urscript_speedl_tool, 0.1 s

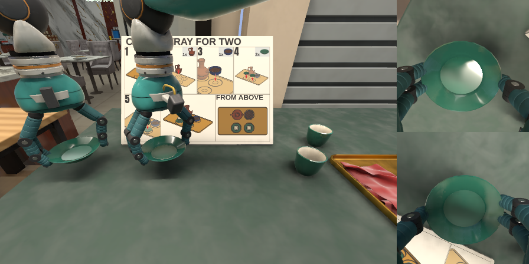R -71 198 284, 0 100 0, -82 0 -58, 82, tips 0 -50 146, 12 48 147, -12 49 147. L -255 199 280, 0 100 -1, 81 0 58, 81, tips 0 50 146, 12 -48 147, -12 -49 147. Base. Head 0 30. Camera 260, 0 50 87, 100 0 0

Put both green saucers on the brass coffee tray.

speedl(in_tool([0.135, 0.000, -0.041, 0.00, 0.00, 0.00]), a=5) # right
rq_move(120) # right
set_thumb([0.000, 0.000, 0.000]) # right
set_index([0.000, 0.000, 0.000]) # right
set_middle([0.000, 0.000, 0.000]) # right
speedl(in_tool([-0.097, 0.007, -0.043, 0.00, 0.00, 0.00]), a=5) # left
rq_move(121) # left
set_thumb([0.000, 0.000, 0.000]) # left
set_index([0.000, 0.000, 0.000]) # left
set_middle([0.000, 0.000, 0.000]) # left
set_base([0.000, 0.000, 0.00])
set_head([0.00, 0.00])
